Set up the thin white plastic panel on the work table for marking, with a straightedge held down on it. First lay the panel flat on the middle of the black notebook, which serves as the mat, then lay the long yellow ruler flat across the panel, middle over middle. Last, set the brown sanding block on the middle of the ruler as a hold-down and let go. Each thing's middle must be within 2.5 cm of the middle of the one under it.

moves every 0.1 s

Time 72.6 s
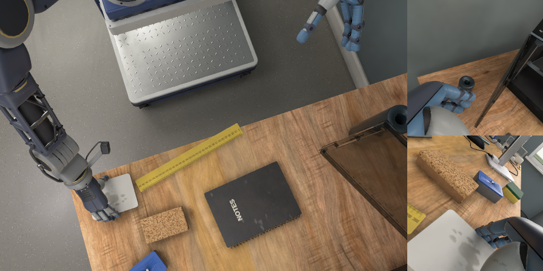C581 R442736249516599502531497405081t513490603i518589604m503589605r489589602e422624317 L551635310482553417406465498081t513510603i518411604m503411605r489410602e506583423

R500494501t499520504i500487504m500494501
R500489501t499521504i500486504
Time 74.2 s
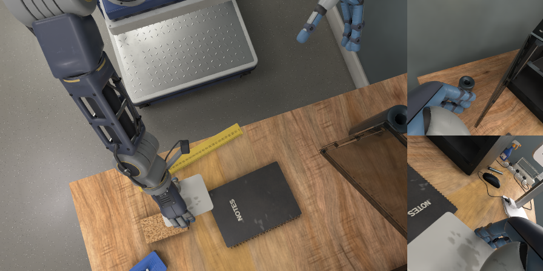C581 R492716247516599503536497407081t512489603i518588604m503588605r490589602e452612319 L551635310482553417406465498081t513510603i518411604m503411605r489410602e506583423

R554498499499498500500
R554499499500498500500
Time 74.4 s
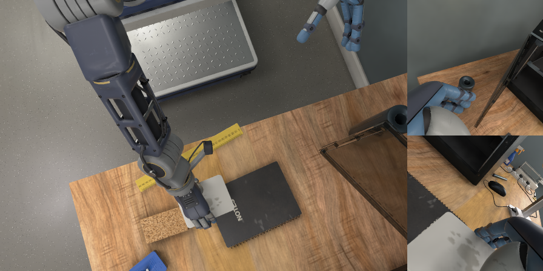C581 R505716246516599503537496407081t512489603i518588605m503588605r490589602e461613319 L551635310482553417406465498081t513510603i518411604m503411605r489410602e506583423

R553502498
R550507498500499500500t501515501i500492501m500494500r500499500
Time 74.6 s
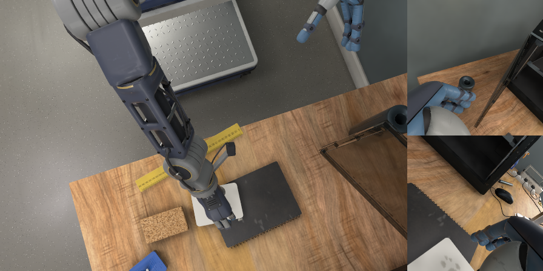C581 R517717246516599503538497408060t512508607i517578607m503584606r490586603e467616317 L551635310482553417406465498081t513510603i518411604m503411605r489410602e506583423

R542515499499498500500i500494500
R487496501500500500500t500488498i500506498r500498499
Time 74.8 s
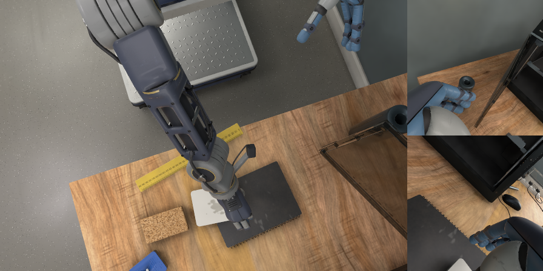C581 R526720245516599503539497408050t513514607i517573608m503581606r490586603e474620316 L552635310482553417406465498081t513510603i518411604m503411605r489410602e506583423

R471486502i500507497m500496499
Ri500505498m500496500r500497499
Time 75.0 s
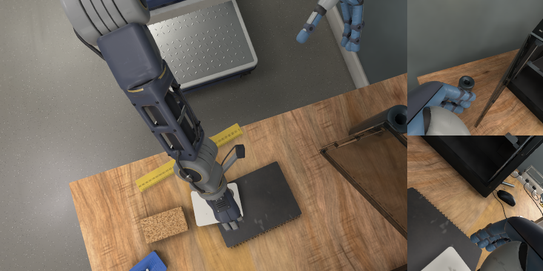C581 R518717245515599503538497407056t512509607i517576607m503580606r490584603e467616317 L551635310482553417406465498081t513510603i518411604m503411605r489410602e506583423

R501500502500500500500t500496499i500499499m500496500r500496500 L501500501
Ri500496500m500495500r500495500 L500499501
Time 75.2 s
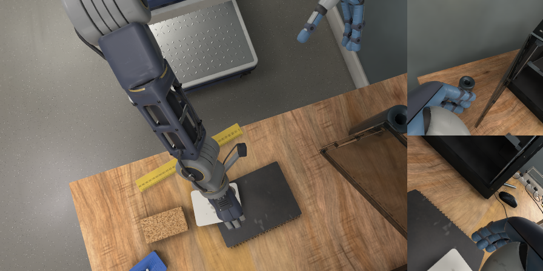C581 R519717245516599503538497408065t512500605i517579605m503576606r490582602e468617317 L552635310482553417406465498081t513510603i518411604m503411605r489410602e506583423

Ri500495500m500495500r500495500
Rt501495499i500504500m500507500r500502500
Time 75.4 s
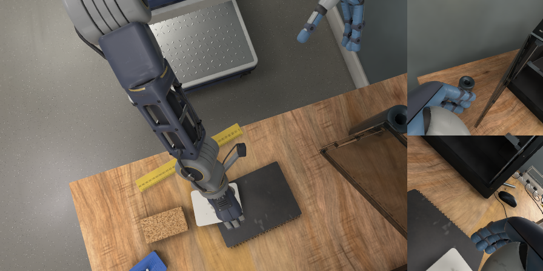C581 R519717245516599503538497408061t512501605i517576605m503573605r490579602e468616317 L552635310482553417407465498081t513510603i518411604m503411605r489410602e506583423

Rt501485497i500517497m500521497r500516497
Rt500480493i500522493m500522495r500520495
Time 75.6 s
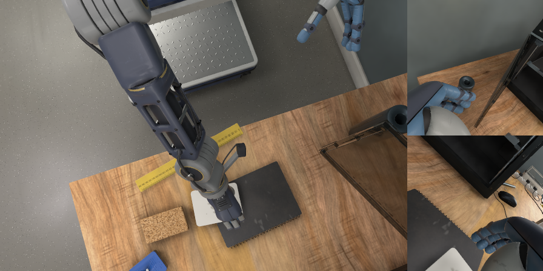C581 R519717245516599503538497408072t513497604i517582605m503581605r490583602e468616317 L552635310482553417406465498081t513510603i518411604m503411605r489410602e506583423

Rt500484494m500517495
hold
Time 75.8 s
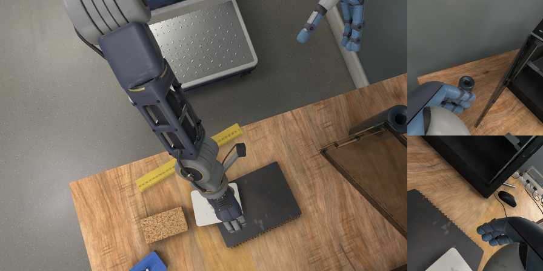C581 R519717245516599503538497408081t513484600i517595600m503595602r490596598e468616317 L552635310482553417406465498081t513510603i518411604m503411605r489410602e506583423

hold
hold
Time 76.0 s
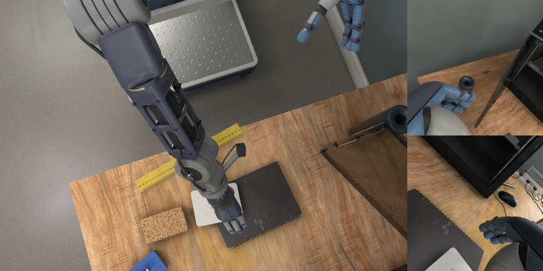C581 R519717245516599503538497408081t513481599i517598599m503598601r490598597e468616317 L552635310482553417406465498081t513510603i518411604m503411605r489410602e506583423

hold
R493499500500502500500
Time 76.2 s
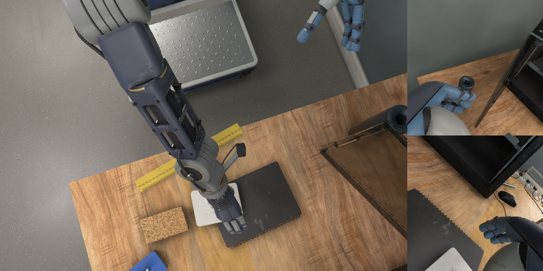C581 R519717245516599503538497407081t513481599i517598599m503598601r490598597e468616317 L552635310482553417406465498081t513510603i518411604m503411605r489410602e506583423

R484501499500505500500
R479507498499508500500 L499499501
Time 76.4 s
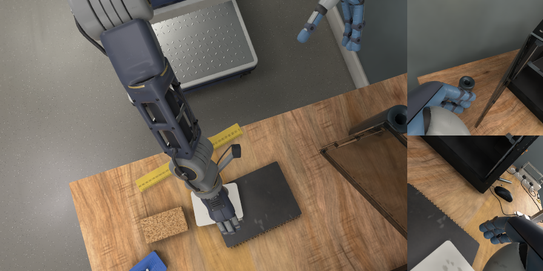C581 R514718245516599502533497406081t513481599i517598599m503598601r490598597e469615318 L552635310482553417406465498081t513510603i518411604m503411605r489410602e506583423

R479514498499509500500
R487520499500509500500
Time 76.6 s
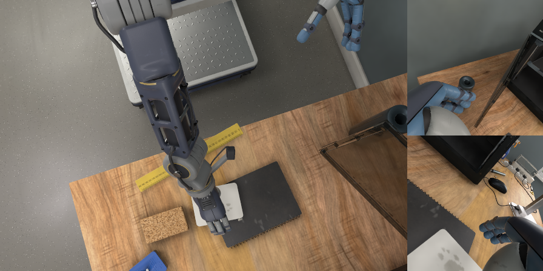C581 R510722244516599501526497404081t513481599i517598599m503598601r490598597e476616320 L551635310482553417406465498081t513510603i518411604m503411605r489410602e506583423

R494524500500509500500
R499522501499506500500
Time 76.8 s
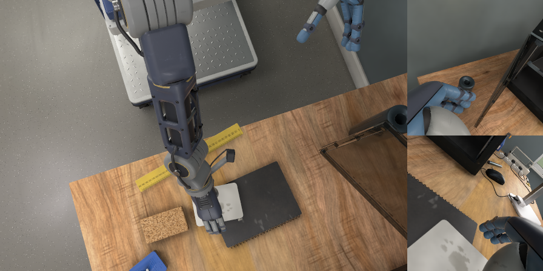C581 R510727244517599500520497402081t513481599i517598599m503598601r490598597e483619320 L551635310482553417406465498081t513510603i518411604m503411605r489410602e506583423

R499517501499503500500
R499513501
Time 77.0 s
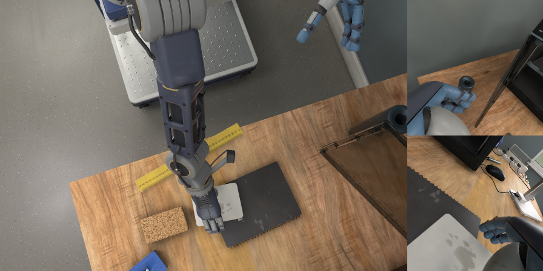C581 R509731244517599499519496402081t513481599i517598599m503598601r490598597e488622319 L551635310482553417406465498081t513510603i518411604m503411605r489410602e506583423

R500509501
R500504501
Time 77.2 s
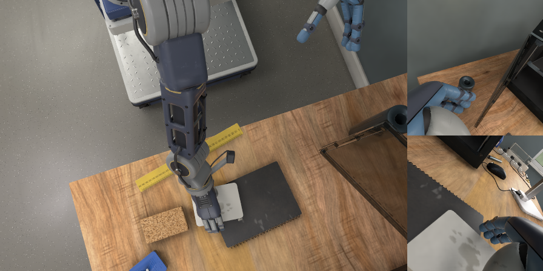C581 R509733244517599499519496402081t513481599i517598599m503598601r490598597e489624319 L552635310482553417406465498081t513510603i518411604m503411605r489410602e506583423

hold
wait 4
R499500501
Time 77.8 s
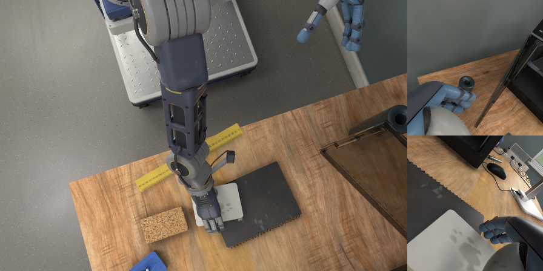C581 R509733244517599499519496402081t513481599i517598599m503598601r490598597e489624319 L552635310482553417406465498081t513510603i518411604m503411605r489410602e506583423

hold
hold
hold
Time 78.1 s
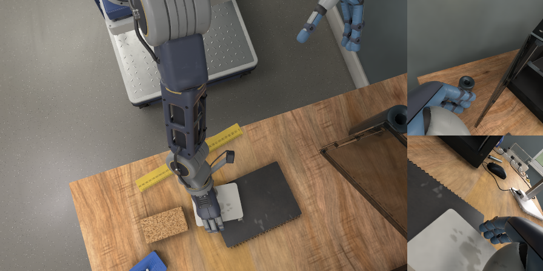C581 R509733244517599499519496402081t513481599i517598599m503598601r490598597e489624319 L551635310482553417406465498081t513510603i518411604m503411605r489410602e506583423

Rt500509505i500492506m500489505r500489505
Rt500511506i500491506
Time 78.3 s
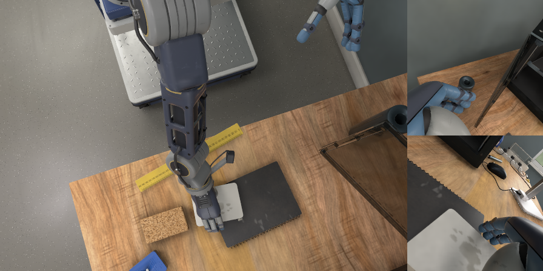C581 R509733244517599499519496402081t513484601i517596601m503593603r490594600e489624319 L551635310482553417406465498081t513510603i518411604m503411605r489410602e506583423

Ri500489506m500494503
Rt500506502i500495502m500497501
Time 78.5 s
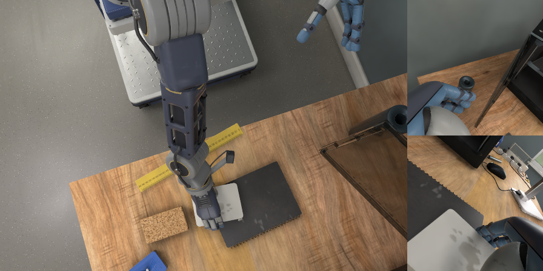C581 R509733244517599499519496402081t513488603i517591604m503590605r490589602e489624319 L551635310482553417406465498081t513510603i518411604m503411605r489410602e506583423

Rt500512503i500493502m500496501r500497501
Rt500521504i500490503m500494501r500496501
Rt500521504i500489503m500493501
Rt500520503i500489503
Ri500488503r500495501
Rt499519503
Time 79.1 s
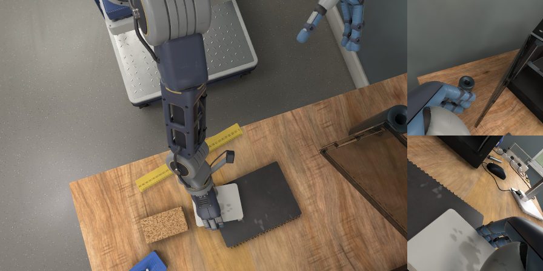C581 R509733244517599499519496402081t513491603i517590604m503590605r490589602e489624319 L551635310482553417406465498081t513510603i518411604m503411605r489410602e506583423

Rt499516503i500490503
Rt499515503i500491503m500494501
Rt499514503i500492503m500495501r500496501
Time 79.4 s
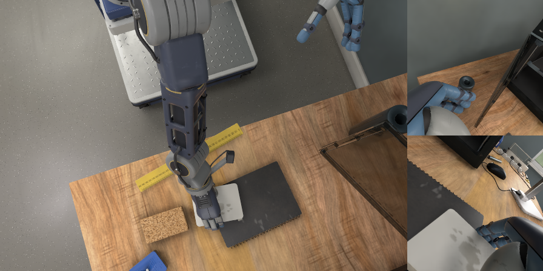C581 R509733244517599499519496402081t513490603i517590604m503590605r489589602e489624319 L551635310482553417406465498081t513510603i518411604m503411605r489410602e506583423

hold
Rt498510502i500494502m501497501r500497501
R500497501t499515503i500491503m501495501r501496501
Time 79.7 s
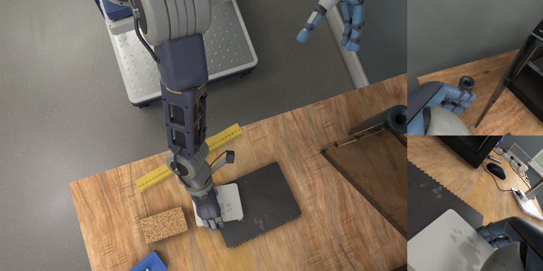C581 R509733244517599499519496402081t513489603i517590604m503589605r489589602e489624319 L551635310482553417406465498081t513510603i518411604m503411605r489410602e506583423

R500493501t499520503i500489503m501494501
R500487500t499522504i500487504m500490501
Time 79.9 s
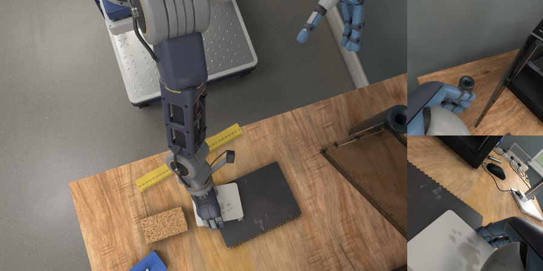C581 R509732244517599499519496402081t512489603i518589604m504589605r490589602e489623319 L551635310482553417407465498081t513510603i518411604m503411605r489410602e506583423

R502481500t499525504i500486503r500496501
R507479501500499500500
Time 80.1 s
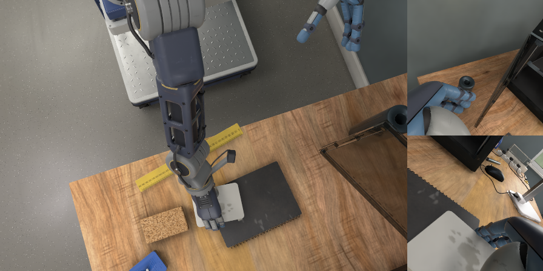C581 R510728244517599499519496402081t512489603i518589604m503588605r490589602e487621320 L551635310482553417407465498081t513510603i518411604m503411605r489410602e506583423

R514478501500497500500
R523482501500494500500
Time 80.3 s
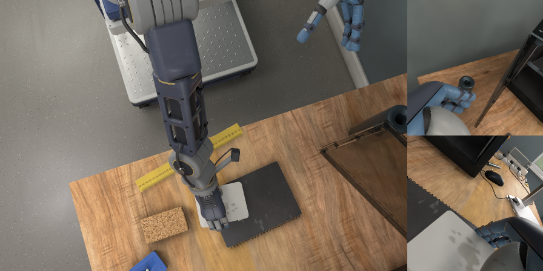C581 R513724244516599500521496402081t512489603i518589604m503588605r490589602e484618321 L551635310482553417406465498081t513510603i518411604m503411605r489410602e506583423

R532488501500491500500
R536498501500489500500
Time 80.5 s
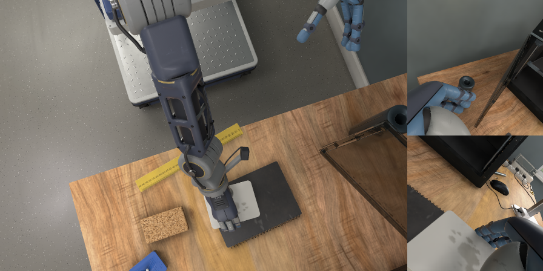C581 R520721244516599501528496404081t512489603i518589604m503588605r490589602e482618320 L551635310482553417406465498081t513510603i518411604m503411605r489410602e506583423

R534508500500489500500t501525504m500491500
R526515501500492500500
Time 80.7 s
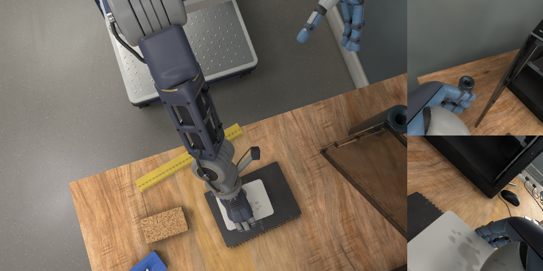C581 R528723244516599502536496407081t512489603i518589604m503588605r490589602e480621317 L551635310482553417407465498081t513510603i518411604m503411605r489410602e506583423

R515520501500496499500
R508520501500498499500
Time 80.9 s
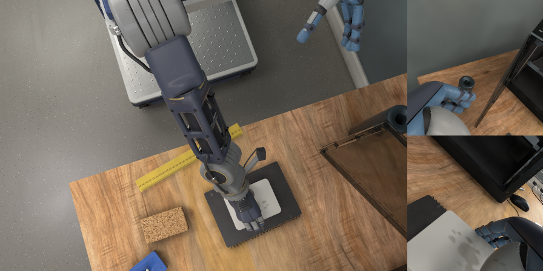C581 R531728244516599503539496408081t513489603i518589604m503588605r490589602e483625315 L551635310482553417406465498081t513510603i518411604m503411605r489410602e506583423

R502515501
R500508501
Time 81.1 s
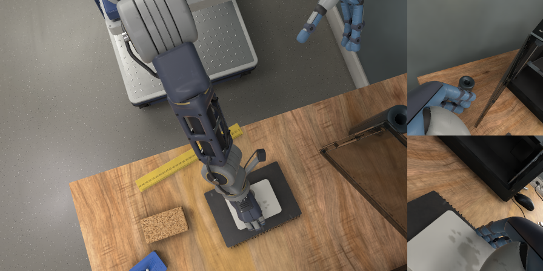C581 R532732244516599503540496408081t513489603i518589604m503588605r490589602e485628314 L551635310482553417406465498081t513510603i518411604m503411605r489410602e506583423

hold
hold
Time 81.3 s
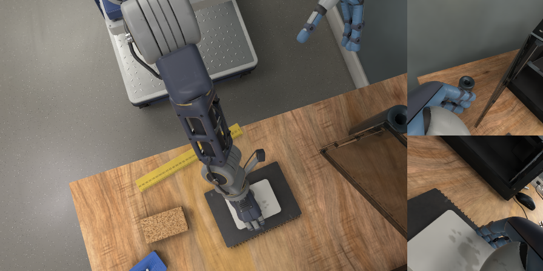C581 R532733244516599503540496408081t513489603i518589604m503588605r490589602e485628314 L551635310482553417406465498081t513510603i518411604m503411605r489410602e506583423

hold
R500500501t500512503i499494502m500496501r500498501
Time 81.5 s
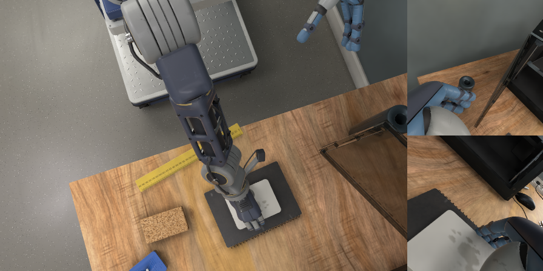C581 R532732244516599503540496408081t513489603i518589604m503588605r490589602e485628314 L551635310482553417406465498081t513510603i518411604m503411605r489410602e506583423

Rt499500500i500499500m500500501r500500501
Rt500498499i500502499m500502500r500502500
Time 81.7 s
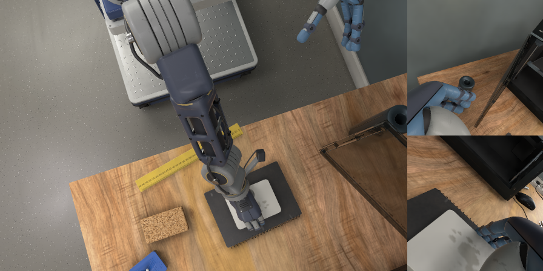C581 R532733244516599503540496408081t513488603i517589604m503589605r490589602e486629314 L551635310482553417406465498081t513510603i518411604m503411605r489410602e506583423

Rt500496498i500504498m500504499r500504498
R500498501t500493496i500509494m500510494r500508495
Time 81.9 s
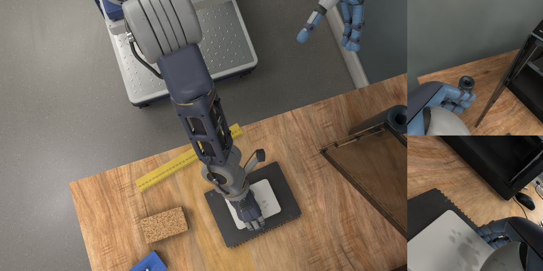C581 R532733244516599503540496408081t513486602i517591603m503590605r490590602e486628314 L551635310482553417406465498081t513510603i518411604m503411605r489410602e506583423

R500496501t499493495i500508495m500510494r500508495
R499489501t500495497i500505497m500506496r500506496
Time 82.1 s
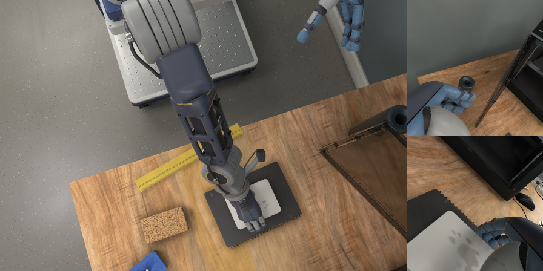C581 R532732244516599503540496408081t513481599i517596600m503597601r490596599e485628314 L551635310482553417406465498081t513510603i518411604m503411605r489410602e506583423

R497481502t500498499
R491475507
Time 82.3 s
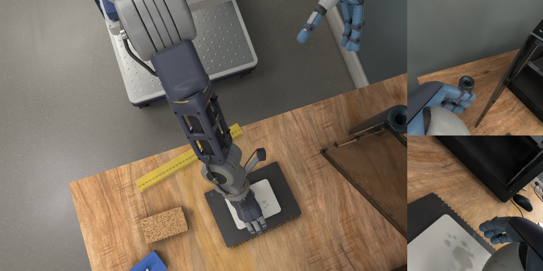C581 R532728245516599503539496408081t513480599i517598599m503599600r490598597e483625315 L551635310482553417407465498081t513510603i518411604m503411605r489410602e506583423

R484473513501499498500t500501499r500501500
R474478520503498496500t500501500e466475507
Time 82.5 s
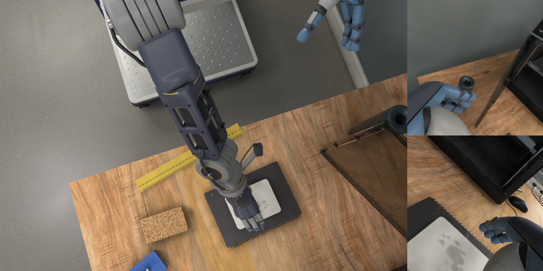C581 R528722247518598504540496408081t513480598i517598599m503599600r490599597e478620317 L551635310482553417407465498081t513510603i518411604m503411605r489410602e506583423

R465485526504497495500e462477507
R461492530504497495500e461480507
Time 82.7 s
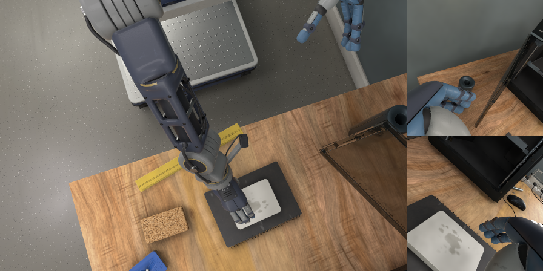C581 R521719253521598507542497409081t513481598i517598599m503599600r490599597e470614319 L551635310482553417407465498081t513510603i518411604m503411605r489410602e506583423

R459497530504497495500e462485506
R460500530505497495500e464489506
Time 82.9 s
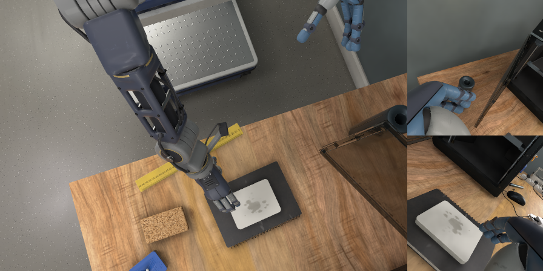C581 R512718259525596510543498410081t513481598i517598599m503599600r490599597e462611321 L551635310482553417407465498081t513510603i518411604m503411605r489410602e506583423

R461501530505497495500
R465504527504497495500
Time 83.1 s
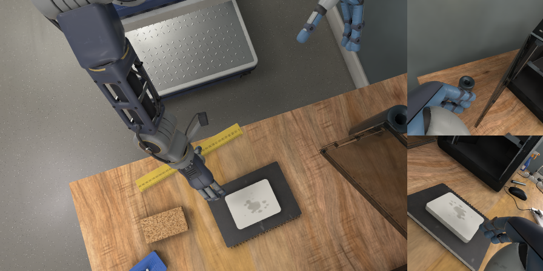C581 R503719266528595514545500411081t513481598i517598599m503599600r490599597e455608323 L551635310482553417407465498081t513510603i518411604m503411605r489410602e506583423

R469509523503497495500
R476513518503498496500
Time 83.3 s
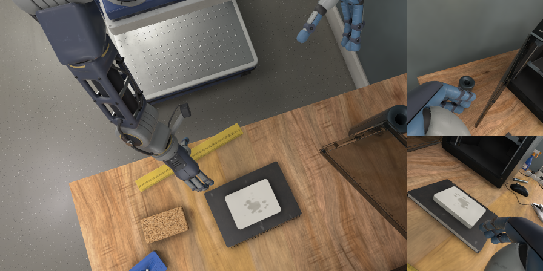C581 R497721271531594517547500412081t513481598i517598599m503599600r490599597e450608323 L551635310482553417407465498081t513510603i518411604m503411605r489410602e506583423

R484516513503499497500
R491516507
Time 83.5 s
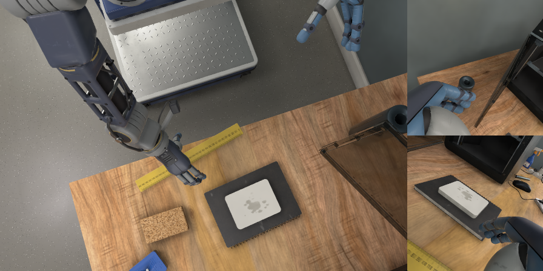C581 R493724274533592519548501412081t513481598i517598599m503599600r490599597e447610321 L551635310482553417406465498081t513510603i518411604m503411605r489410602e506583423

R496514503
R499508501500499500500
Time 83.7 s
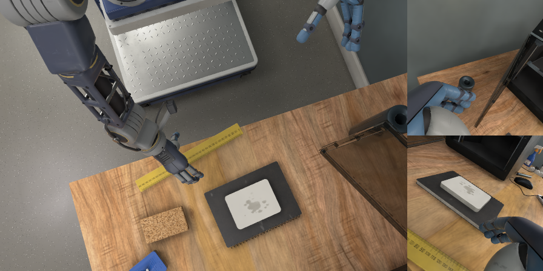C581 R492728275534592519548501412081t513481598i517598599m503599600r490599597e447612319 L551635310482553417406465498081t513510603i518411604m503411605r489410602e506583423

hold
hold
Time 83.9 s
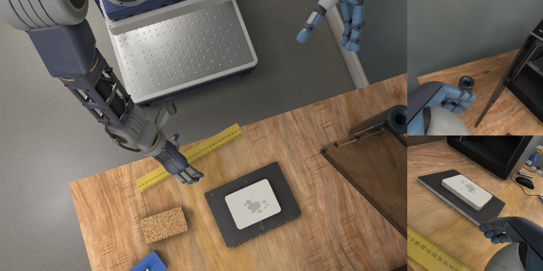C581 R492728275534592520549501413081t513481598i517598599m503599600r490599597e446613319 L551635310482553417406465498081t513510603i518411604m503411605r489410602e506583423

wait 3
R501499501
hold
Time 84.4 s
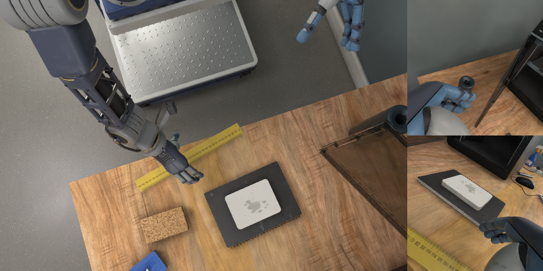C581 R492728275534592520549501413081t513481598i517598599m503599600r490599597e447613319 L551635310482553417406465498081t513510603i518411604m503411605r489410602e506583423

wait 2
Rm500499501
Rt500502501i499497502m500487502r500493502
